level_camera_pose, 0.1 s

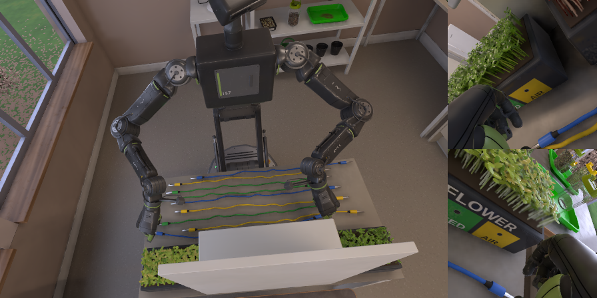R -369 975 278, -18 98 4, -25 -1 -97, 16, tips 17 24 106, 17 67 108, 6 44 74, -9 40 66, -21 39 59. L 286 976 329, 18 98 5, -31 0 95, 14, tips 17 -25 106, 18 -65 107, 6 -43 74, -10 -40 66, -21 -39 59. Base. Camera 1035, -8 83 55, 100 10 0
R408744319482598504475499403016t500500500i500500500m500500500r500500500l500500500 L572744332518598505469500595014t500500500i500500500m500500500r500500500l500500500 B500500500

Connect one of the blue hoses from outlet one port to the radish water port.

R408744319482598504477499403012t500503500i501497499 L572744332518598506469500595010t500497500i500501500r500500501
